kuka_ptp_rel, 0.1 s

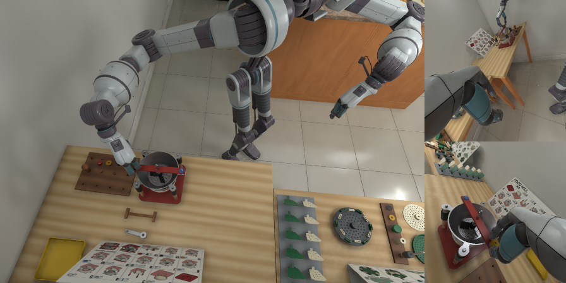R joints -49 27 82 104 90 -72 -41, 42 -811 187, 0 0 -100, 98 -17 0, 15, tips 21 40 153, 34 75 154, 8 75 153. L joints 76 52 -75 133 85 -60 -15, 414 23 226, -2 -2 -100, 2 100 -2, 23, tips 21 -28 153, 22 -88 154, 9 -54 93. Torso joints 545. Base. Camera 552 -855 1113, -36 34 -87, 64 77 3

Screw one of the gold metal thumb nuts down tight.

R: PTP_REL {A1 -0.14, A2 -1.01, A3 -0.18, A4 2.04, A5 -3.86, A6 2.03, A7 6.49}
R: GRIP(0.4)
L: GRIP(23.3)
